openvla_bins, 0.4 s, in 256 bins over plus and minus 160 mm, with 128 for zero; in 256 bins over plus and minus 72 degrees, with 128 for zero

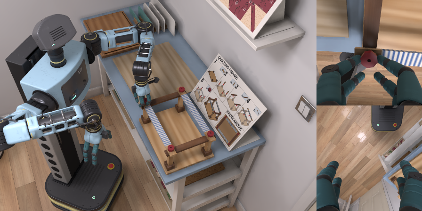R -236 165 1326, -2 64 77, 36 -71 60, 112, tips 19 -66 131, 19 66 131, -19 66 131, -19 -66 131. L -79 -20 1654, -2 65 76, 47 68 -57, 26, tips 19 20 132, 19 -22 131, -19 -16 130, -19 17 130. Base. Camera 2259, 1 -65 -76

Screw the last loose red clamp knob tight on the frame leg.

128 128 128 128 128 128 255 128 128 128 128 128 128 128 128 128 128 128 128 127 127 130 128 137 139 76 128 136 129 128 119 130 128 123 128 128 132 128 128 128 128
